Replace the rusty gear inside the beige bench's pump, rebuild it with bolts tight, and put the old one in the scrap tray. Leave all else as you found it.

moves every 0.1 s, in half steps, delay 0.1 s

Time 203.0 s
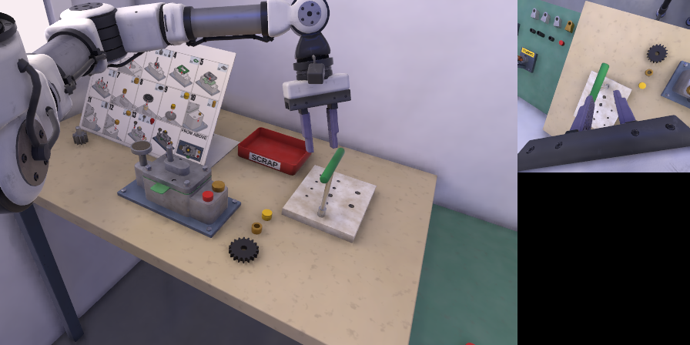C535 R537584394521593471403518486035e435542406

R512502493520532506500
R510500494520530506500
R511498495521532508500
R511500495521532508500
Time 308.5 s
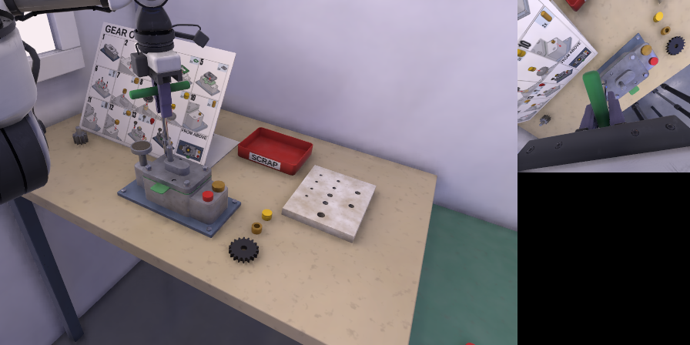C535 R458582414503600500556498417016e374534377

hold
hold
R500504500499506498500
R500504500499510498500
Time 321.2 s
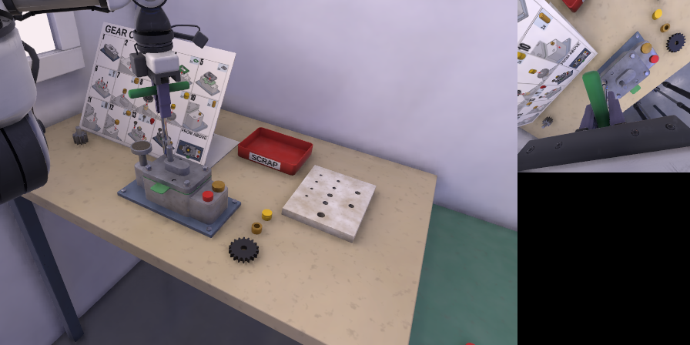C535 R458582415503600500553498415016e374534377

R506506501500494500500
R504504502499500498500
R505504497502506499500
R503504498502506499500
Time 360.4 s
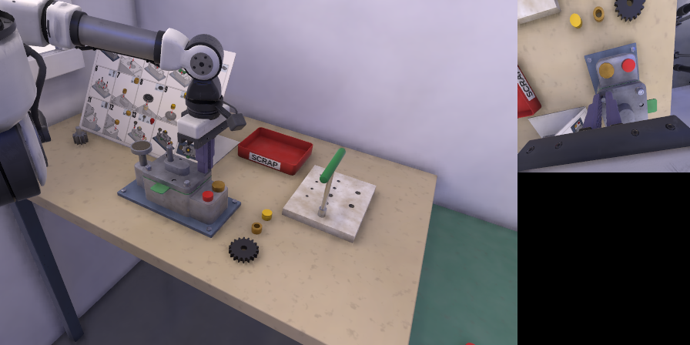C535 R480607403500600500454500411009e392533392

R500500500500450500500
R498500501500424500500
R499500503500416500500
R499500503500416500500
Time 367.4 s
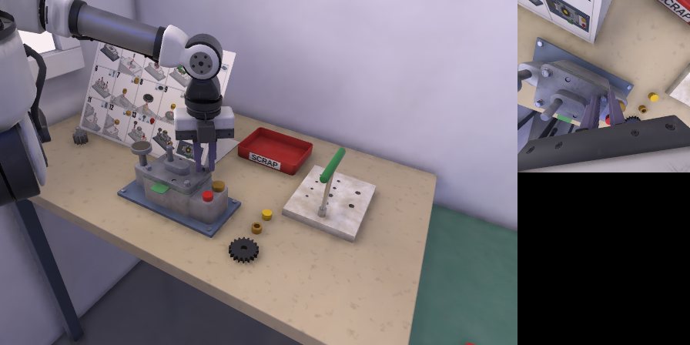C535 R480607403500600499599500516016e393526391

R500500500500566500500
R500500500500566500500
R500500500499566498500
R500500500499566498500
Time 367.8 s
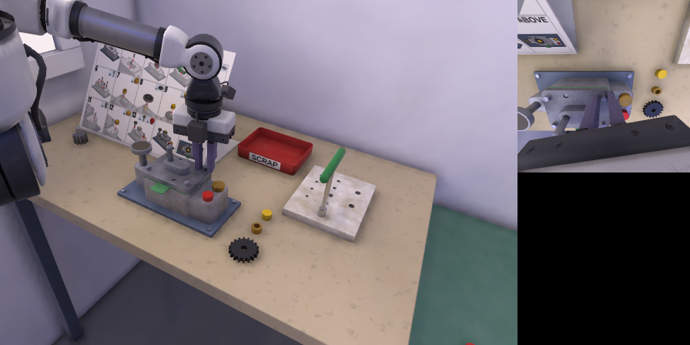C535 R480607403500600499595500470016e393527391

R500500500500564500500
R500500500500564500500
R500500500500566500500
R500500500500566500500
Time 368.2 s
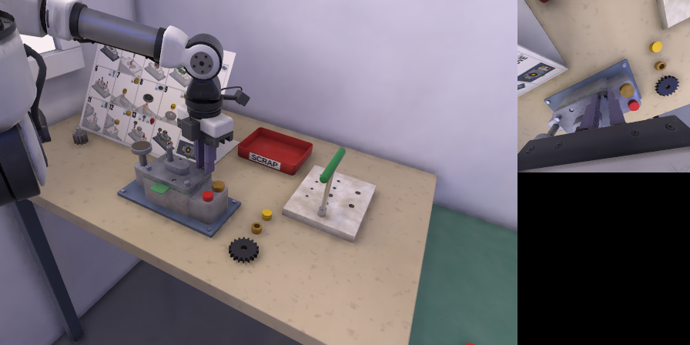C535 R480607403500600499572499431016e393528391

R500500500500566500500
R500500500500566500500
R500500500500566500500
R500500500500566500500
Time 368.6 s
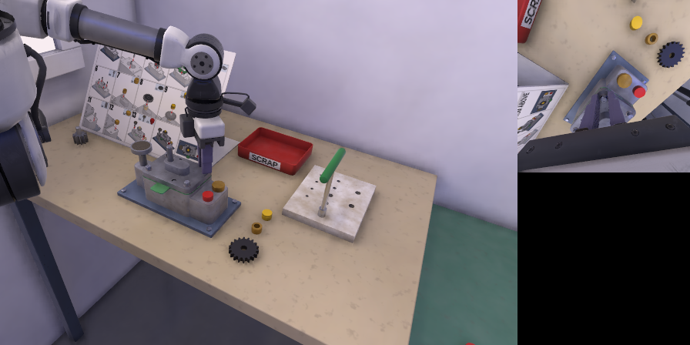C535 R480606403499600499533500406016e393529392

R500500500500566500500
R500500500500564500500
R500500500500564500500
R500500500500566500500
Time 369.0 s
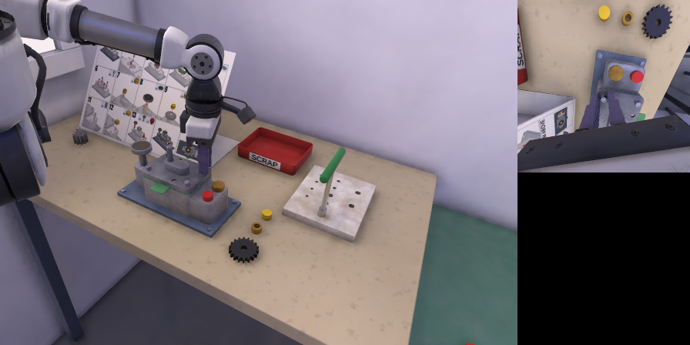C535 R480606403499600500487500401016e393530392

R500500500500560500500
R500500500500538500500
hold
hold
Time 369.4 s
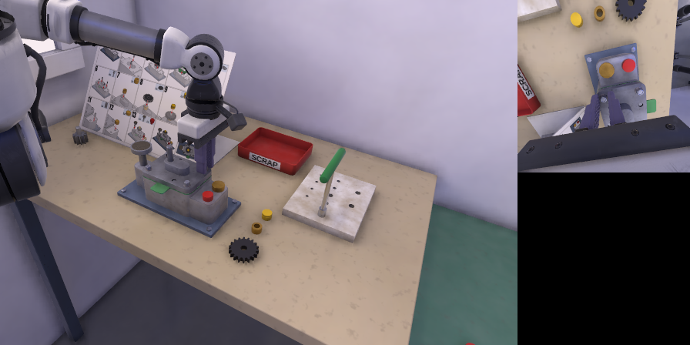C535 R480607403499600500455500411016e392530392

R498500501
hold
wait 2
R501500502500500500497
hold
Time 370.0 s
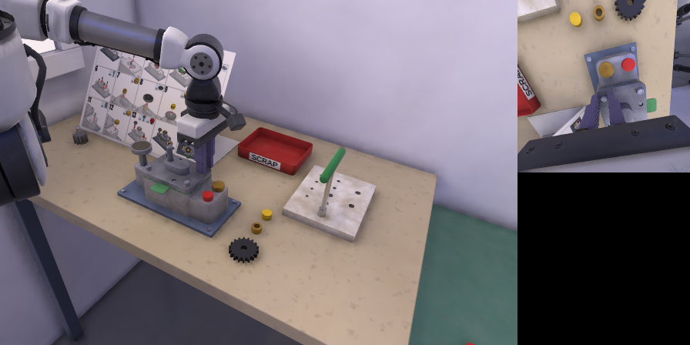C535 R480607403499600500455500411016e392530392

R500500500
hold
hold
R500500500500500500497
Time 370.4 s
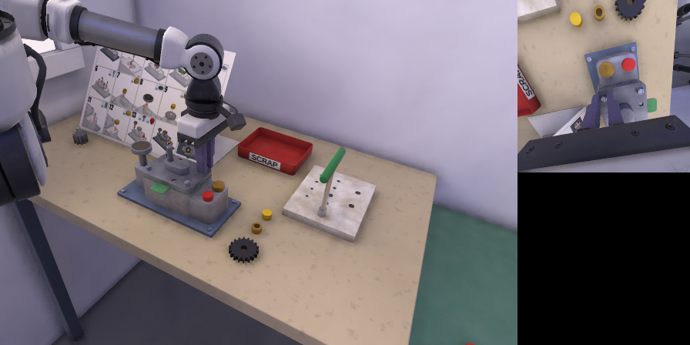C535 R480607403499600500455500411013e392530392

hold
R500500500500500500497
hold
hold
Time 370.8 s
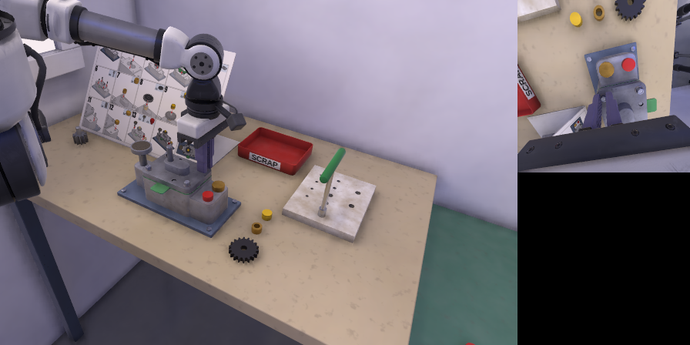C535 R480607403499600500455499411009e392530392

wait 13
R500500500500492500500
R500500500500464500500
R500500500500434500500
R500500500500418500500
R500500500500416500500
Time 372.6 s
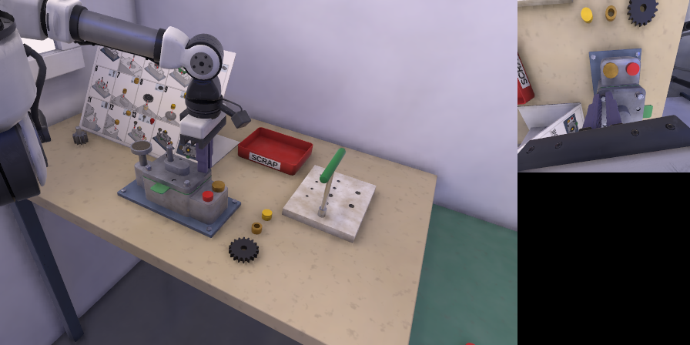C535 R480606403499600500477499403009e392530392

R500500500500416500500
R500500500500414500500
R500500500500414500500
R500500500500416500500
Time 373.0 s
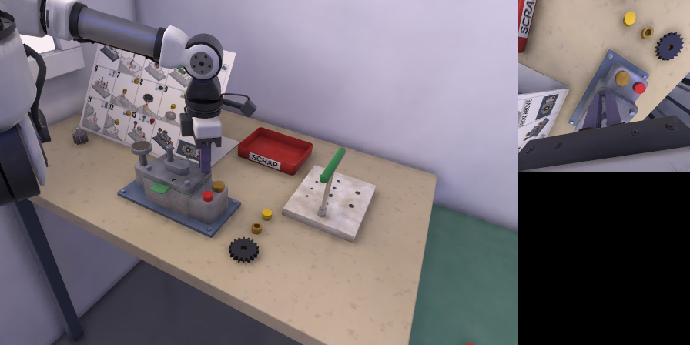C535 R480606403499600499535499406009e393528391

R500500500500416500500
R500500500500416500500
R500500500500414500500
R500500500500414500500
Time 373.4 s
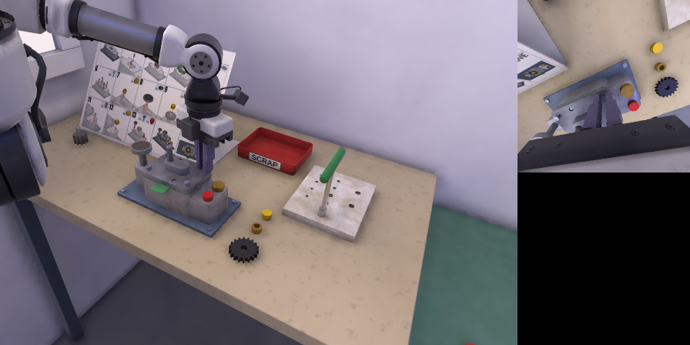C535 R480606403500600499582499443009e393526391

R500500500500416500500
R500500500500416500500
R500500500500416500500
R500500500500416500500
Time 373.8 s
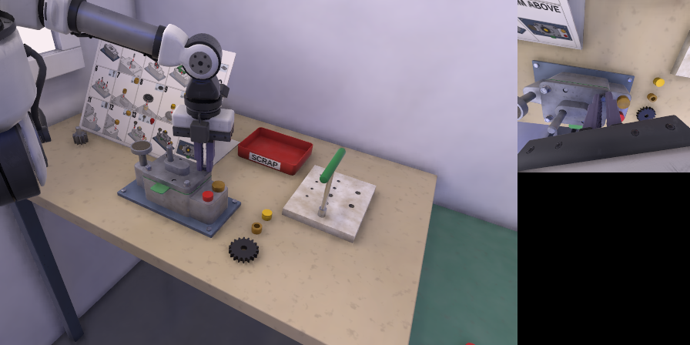C535 R480606403501600499600499491009e393524391

R500500500500416500500
R500500500500414500500
R500500500498414501500
R500500500498416501500
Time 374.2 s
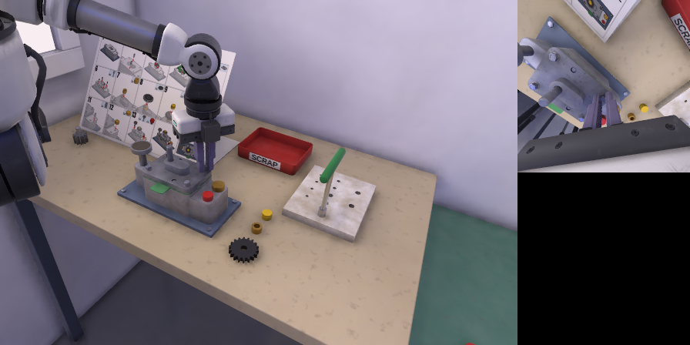C535 R480606403501600500583499555009e394521390

R500500500500424500500
R500500500500452500500
hold
hold
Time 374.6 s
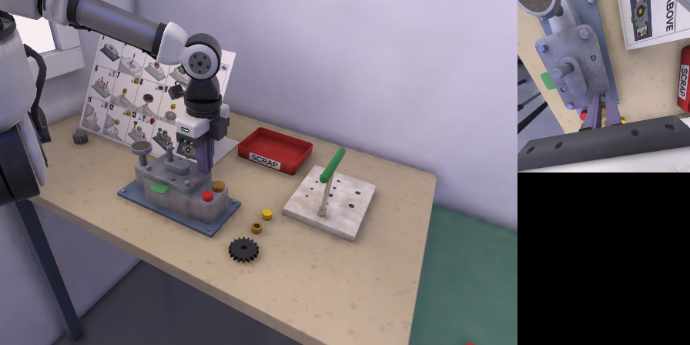C535 R480606403501600500546500589009e395519390

R500500500500500500500
hold
hold
R500498500
hold
R500500500
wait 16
R500500500500500500507
hold
hold
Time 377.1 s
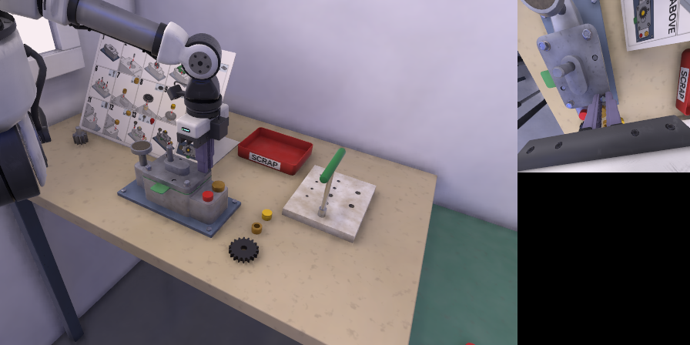C535 R480606403501600500545500589009e395519390

hold
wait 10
R500500500500508500500
R500500500500530500500
R500500500500552500500
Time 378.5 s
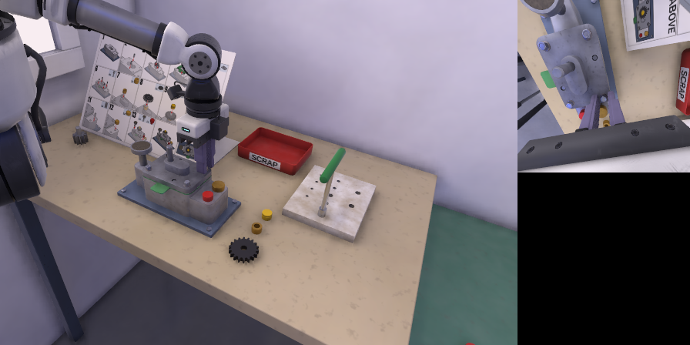C535 R480606403501600500547500588016e395519390

R500500500500564500500
R500500500500566500500
R500500500500566500500
R498500501500566500500
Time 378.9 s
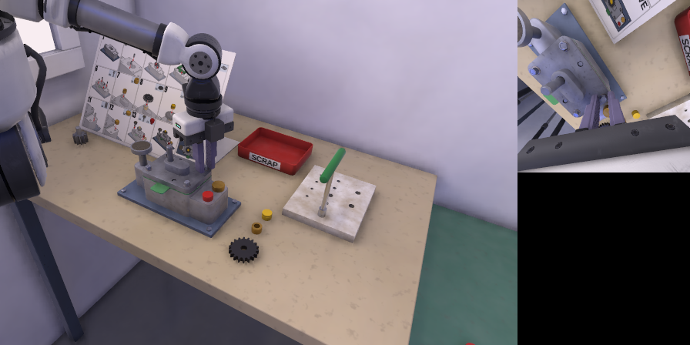C535 R480606403501600499578500562016e394520390

R498500501500566500500
R500500500500566500500
R500500500500566500500
R501500502500566500500
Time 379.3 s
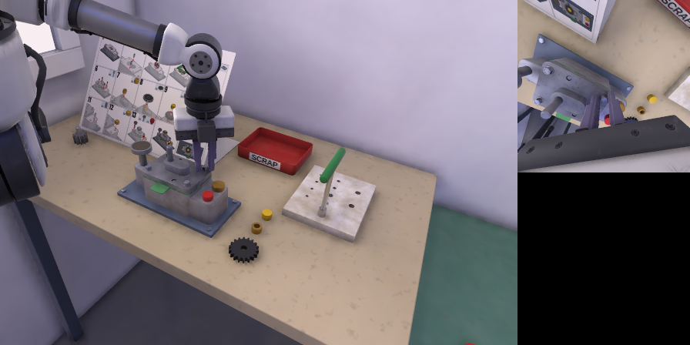C535 R480606403500600499598500521016e394522391

R500500500500566500500
R500500500500566500500
R500500500500564500500
R500500500499564498500
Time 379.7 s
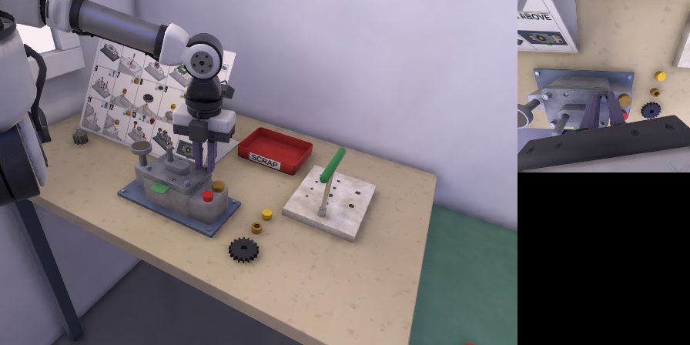C535 R480606403500600499597500474016e394523391

R500500500499566498500
R499500498500566500500
R500500500500566500500
R500500500500566500500
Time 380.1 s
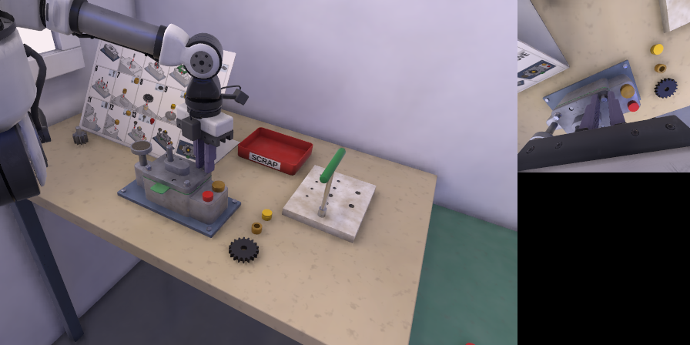C535 R480606403500600499575499434016e393525391

R500500500500566500500
R499500498502566499500
R500500500502564499500
R500500500500564500500
